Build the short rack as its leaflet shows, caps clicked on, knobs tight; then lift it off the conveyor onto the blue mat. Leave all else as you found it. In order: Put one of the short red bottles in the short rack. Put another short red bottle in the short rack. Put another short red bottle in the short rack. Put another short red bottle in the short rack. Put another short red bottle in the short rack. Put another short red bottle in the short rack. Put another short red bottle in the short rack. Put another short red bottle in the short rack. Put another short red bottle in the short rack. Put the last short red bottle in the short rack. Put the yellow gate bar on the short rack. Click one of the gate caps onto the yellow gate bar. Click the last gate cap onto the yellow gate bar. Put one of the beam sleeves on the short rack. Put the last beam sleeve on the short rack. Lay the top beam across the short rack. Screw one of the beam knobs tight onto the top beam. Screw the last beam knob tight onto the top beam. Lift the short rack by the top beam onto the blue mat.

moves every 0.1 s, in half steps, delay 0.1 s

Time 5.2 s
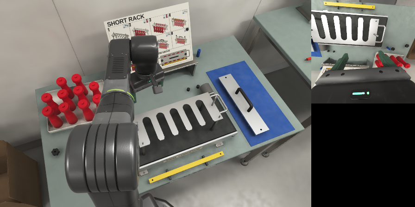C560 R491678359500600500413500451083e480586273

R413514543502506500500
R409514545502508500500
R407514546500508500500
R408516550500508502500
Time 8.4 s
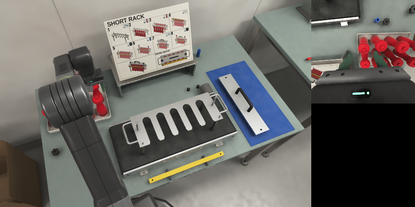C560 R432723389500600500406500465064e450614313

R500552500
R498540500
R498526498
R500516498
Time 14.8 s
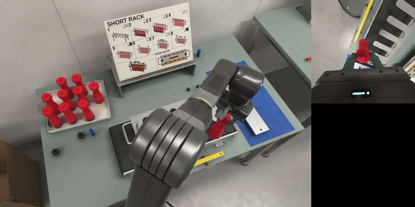C560 R564690338500600500422500563047e505590278

R496582504
R493570505
R494556503
R494544501
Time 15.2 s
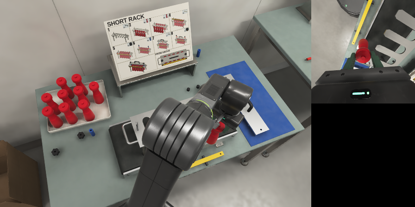C560 R563707339500600500422500563047e509594286

R496528500
R498518498
R498508498
hold
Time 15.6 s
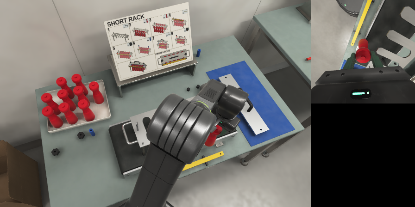C560 R563714339500600500422500563047e511596289

hold
hold
hold
R498498500
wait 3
R497506508
R496512518
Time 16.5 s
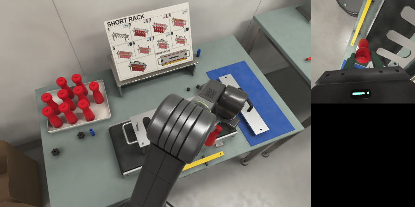C560 R563714340500600500422500563047e511596289

R493514523
R489510527
R485504531
R482498534
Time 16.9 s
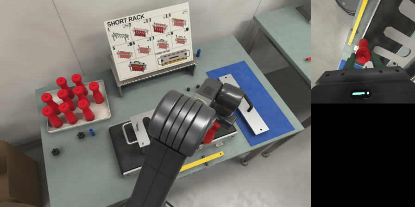C560 R561716345500600500422500563047e512598293

R484496537
R486496539
R486498537
R486498537
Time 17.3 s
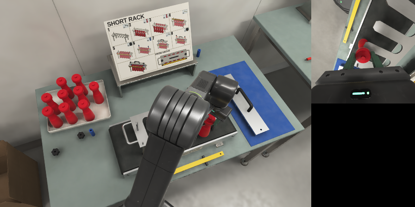C560 R558716353500600500422500563047e510600297

R486496535
R486496535
R484498535
R484500537
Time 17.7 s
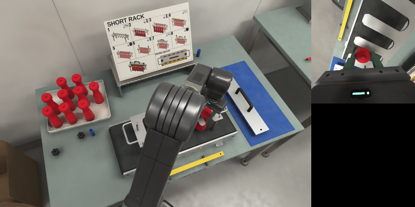C560 R555716361500600500422500563047e509603302

R486500537
R484502535
R487500531
R491498525
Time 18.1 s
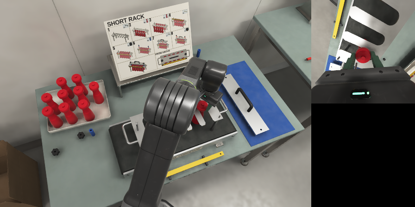C560 R552716369500600500422500563047e508606306

R494500515
R495504506
R498504502
hold
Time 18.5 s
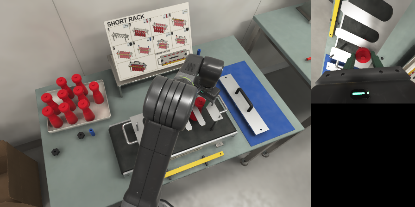C560 R550717373500600500422500563047e508607309

R500498498
hold
hold
hold
R498498498500500500517
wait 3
